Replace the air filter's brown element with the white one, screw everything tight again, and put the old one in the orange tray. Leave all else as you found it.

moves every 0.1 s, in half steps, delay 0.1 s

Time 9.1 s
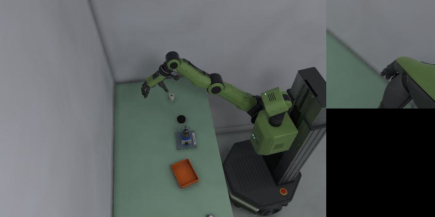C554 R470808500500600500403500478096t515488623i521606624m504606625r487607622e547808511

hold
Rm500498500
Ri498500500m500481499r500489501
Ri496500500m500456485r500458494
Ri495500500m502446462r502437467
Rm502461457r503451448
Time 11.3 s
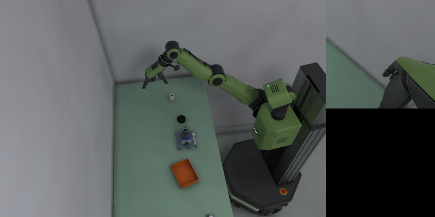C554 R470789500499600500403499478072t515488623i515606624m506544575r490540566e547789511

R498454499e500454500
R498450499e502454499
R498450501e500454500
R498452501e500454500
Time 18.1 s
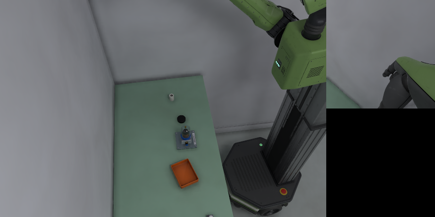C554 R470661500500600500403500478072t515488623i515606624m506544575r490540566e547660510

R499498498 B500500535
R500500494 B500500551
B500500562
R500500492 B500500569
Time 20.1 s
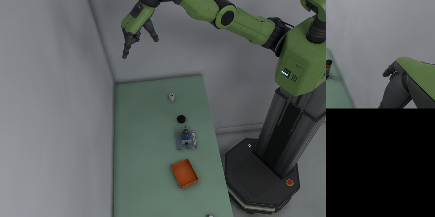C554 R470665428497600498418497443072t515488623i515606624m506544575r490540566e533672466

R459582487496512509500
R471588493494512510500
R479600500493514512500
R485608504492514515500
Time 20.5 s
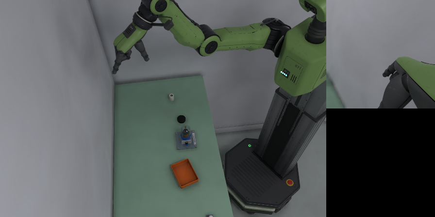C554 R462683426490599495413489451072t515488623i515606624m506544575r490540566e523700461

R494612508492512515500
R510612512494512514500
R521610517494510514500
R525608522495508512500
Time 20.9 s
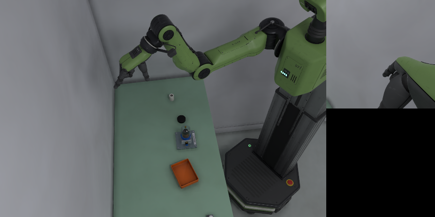C554 R461706427478597491411476460072t515488623i515606624m506544575r490540566e522732463

R525606524496508509500
R530606525496508507500
R534606526498506507500
R540602526500504506500
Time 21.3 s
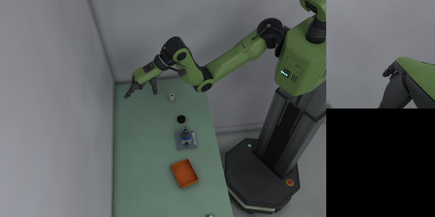C554 R466729433470595489411468467072t515488623i515606624m506544575r490540566e528758472

R543600527499504504500
R541602528499504502500
R537604527
R541602528
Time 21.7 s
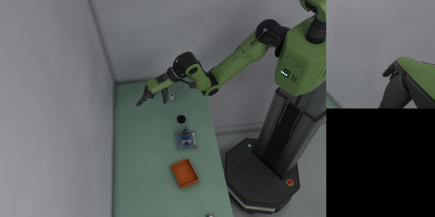C554 R475750439466594489412465469072t515488623i515606624m506544575r490540566e539777484

R543600529500500500500
R544598531502498499500
R544600531
R543600529501498498500
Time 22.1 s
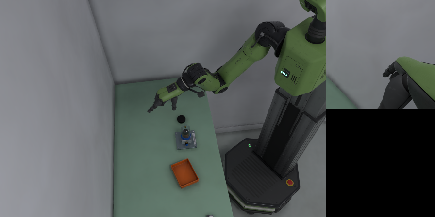C554 R484772445466594490412465468072t515488623i515606624m506544575r490540566e554790500

R544598531501496498500
R546596533503496495500
R549594534503496495500
R549596534500494494500
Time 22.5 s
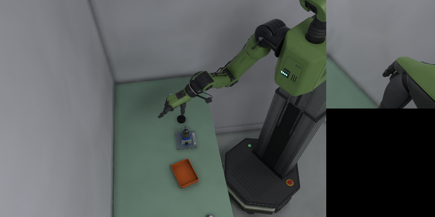C554 R493792452469595490412468466072t515488623i515606624m506544575r490540566e570795516

R549596534500494494500
R549590536500494494500
R549582536500494494500
R544568531500496494500
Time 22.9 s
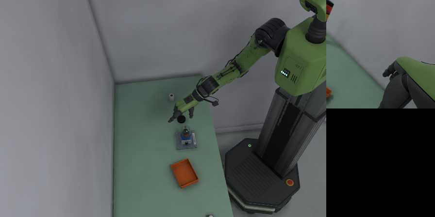C554 R505814461474596489412472461072t515488623i515606624m506544575r490540566e584794531

R534548524501496496500
R518524512
R507508502
hold
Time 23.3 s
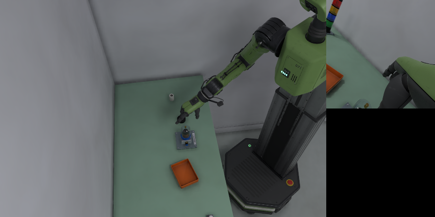C554 R509820464476596489412474460072t515488623i515606624m506544575r490540566e588792536

hold
hold
R495514497505510488500t500502501i500498501
R489530497509518479500t500510502i500490502
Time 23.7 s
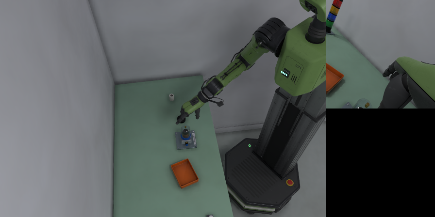C554 R509820464477597490412475460072t515488623i515605624m506544575r490540566e588793534

R486540496510522475500t500512501i500488501
R487542497507522473500t500508502i500494501
R492536500498522480500t500514503i500489502m500500498r500500498
R495526504490522488500t500501500i500499499m500500499r500499500
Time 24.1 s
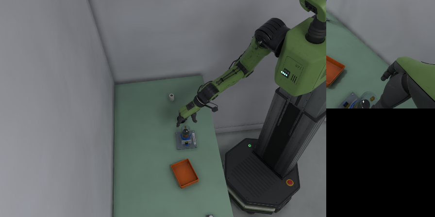C554 R507829463494600497404493474055t515499626i515594626m506544575r490540566e584797524

R497522505485522492500t500500498i500502498r500500501
R499520504486522494500t500492498m500500501r500500501
R499522502486522494500t500498499i500501499
R497524503484524494500t500508501i500489501m500499500r500500499
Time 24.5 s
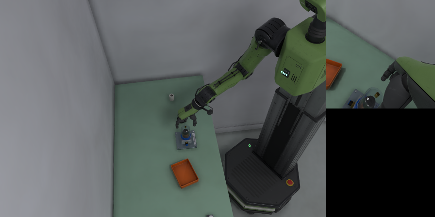C554 R507834464499599488401498490054t515499625i515594625m506544574r490540566e585797524

R497530503482522495500t501523500i501475500m500500497r500500497
R499530504481518499500t500499500i500499500m501500500r500500501
R499520502488510501500t499492498i499511499m500500501r500500501
Ri499516499
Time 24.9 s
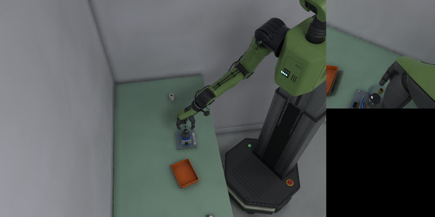C554 R507840464499597475400500505039t515509626i515582626m507544573r490540565e587797526

Rt500496499i500506499
R500498500500500500500i500501500
Rt500506500i500495500
Ri500494500
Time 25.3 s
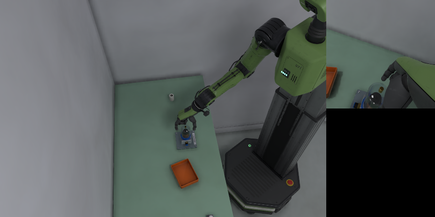C554 R507840464499597475400500505051t515502624i515592625m506543574r490540566e587797526

Ri500494500
Rt500505500i500494500
Rt500505500i500494500
Rt500505500i500494500
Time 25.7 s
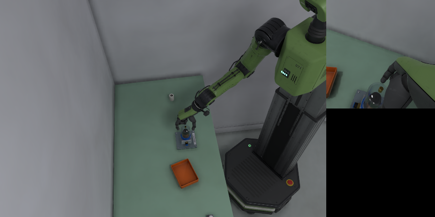C554 R507840464499597475400500505039t515509624i515584625m506543574r490540566e587797526

Rt500504500i500495500
Rt500503500i500495500
Rt500503500i500495500
Rt500504500i500495500
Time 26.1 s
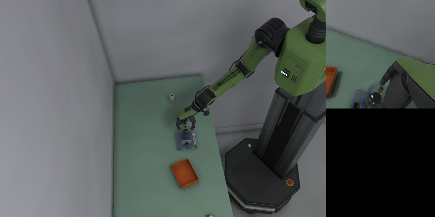C554 R507840464499597475400500505031t515515624i515577625m506543574r490540566e587797526

Rt500504500i500501500
Rt500501500i500499500
Rt501509499i501489499m500500499r500500499
Rt501519497i502479496m500500497r500500497
R499500498502498499500t502526494i503474493
R501500496510490499500m500500497r500500497
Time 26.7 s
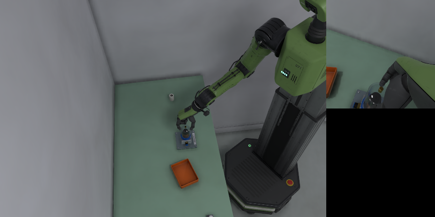C554 R507840464499597475400500505027t515517624i515575625m506543572r490540564e587797526

R501500496519480501500t502527494i503474493m500500497r500500497
R500500494523474502500i504474493m500500497
R500500494523472502500m500500497r500500497
R500500494521472502500t498527493m500500497
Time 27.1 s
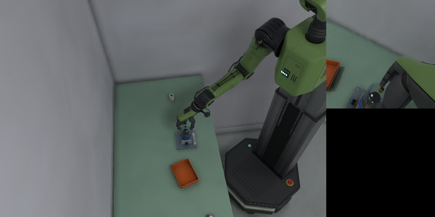C554 R506840464501599488400500491026t519518624i514574625m506543568r490540561e585797523

R502500491519472503500t495527493m500500497r500501497
R504500491520470505500
R504500491518468505500t492526493i505473493m500501498r500501498
R504500491519468507500
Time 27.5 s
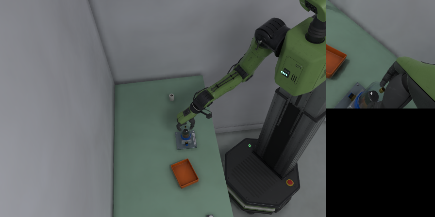C554 R506840464499600502404500471026t521518624i514574625m506544565r490541557e584798520

R504500491519468507500
R504502493517468508500t494526493m500501499r500502499
R505502495517470508500
R505502496515470510500t501526494
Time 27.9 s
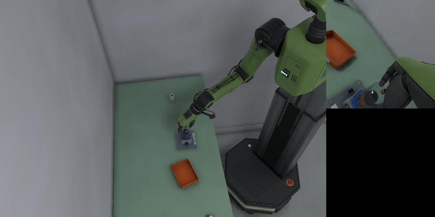C554 R507840463491598515414500448027t512518624i516574625m506545563r490543556e585799519

R505502496515470510500
R505502496515470510500
R505502496515472510500t503527494
R504500499510482507500
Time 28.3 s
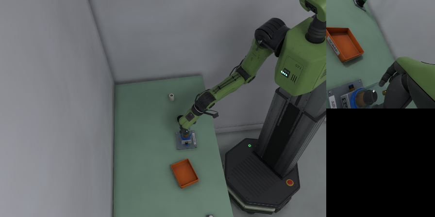C554 R507840463478595522427499431027t512517624i516574625m506545563r490543556e588799519

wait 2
Rt502521496i501480495
Rt501507499i501493499
Rt500499500i500501500
Rt500498500i501502500
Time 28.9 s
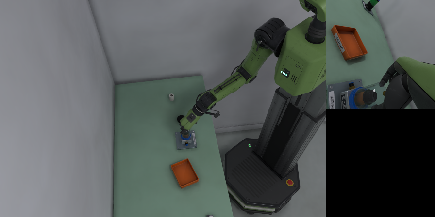C554 R507840463476594523429500429030t512516624i516576625m506545563r490543556e588799519

Rt500497500i500503500
R500500500t500496500i500503500
Rt501490500i500511500m500499505r500498504
Rt502487500i500514500m500500506r500497506
Rt502490500m500500506r500498507
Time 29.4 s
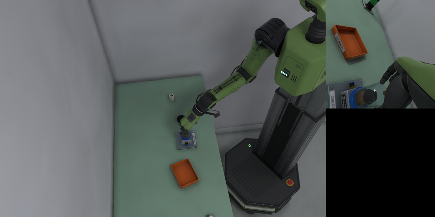C554 R507840463477594523429500429045t513506625i516588626m506545567r490541559e588799519

Rm500500505r500499506
R500500500499502498500t501499500m500499504
R498500501495512495500i499500500m500499504r500500502
R496500501489522491500r500500501
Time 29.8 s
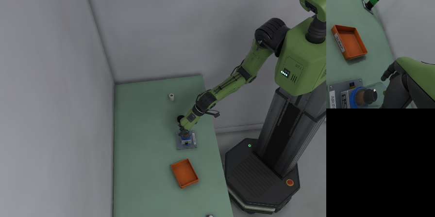C554 R507840463479595522427500432052t515501624i515592625m506544573r490540565e588799519

R496498501487528489500r500500501
R497498503485528490500
R497500503485528490500
R499500502485530490500
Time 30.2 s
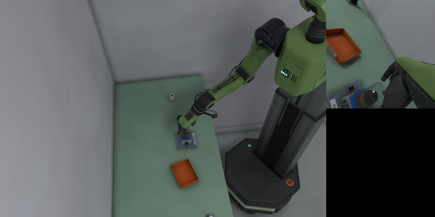C554 R507840463490598515415500448052t515501624i515592625m506544574r490540566e586799519

R499498502485530492500
R497498503483528492500
R497500505484528494500
R502500508484526494500
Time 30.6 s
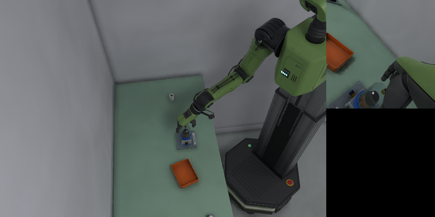C554 R507840463498600505406500467052t515501624i515592625m506544574r490540566e585798519

R518498526491520496500
R532494539496510499500
R531494516498498501500
R522498483500490500500
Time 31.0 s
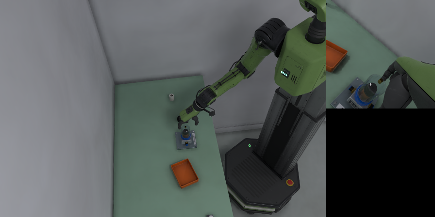C554 R511839468500600500403500475053t515501624i514595625m506544574r490540566e588797526

R518500466500486500500
R521498465500486500500i503492502
R534498472500486500500i503489502
R545498483502486499500i502487502
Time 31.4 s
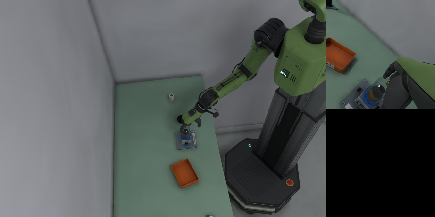C554 R515839462500600500406500467055t515501624i515599624m506544574r490540566e592798522

R556500501502486499500i501486502
R559500519i500487501
R542500540500500500500i499492500
R519500555500510500500i499503500
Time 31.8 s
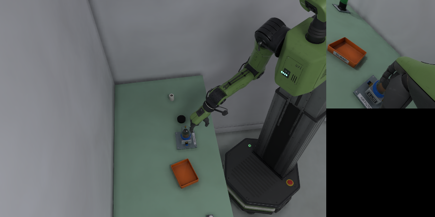C554 R526839467500600500407500462048t515501624i516584626m506544574r490540566e600797527

R492502554500518500500i499507500
R467502545500520500500
R448502523500520500500
R438500503500518500500
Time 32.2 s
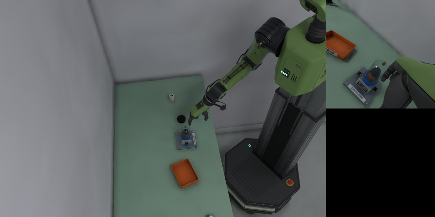C554 R520839475500600500403500474051t515501624i515591626m506544574r490540566e595793536

R444498478
R459498464500500500500
R482498459500492500500
R503496460501486502500i501501500
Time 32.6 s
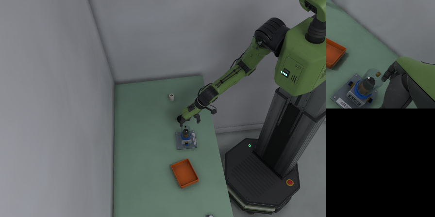C554 R512839469500600500403500477052t515501624i513594625m506544574r490540566e588796527

R516496462501484502500i502498500
R519496464500486500500i503494501
R508498469500490500500i503490502
R492498477i502489502
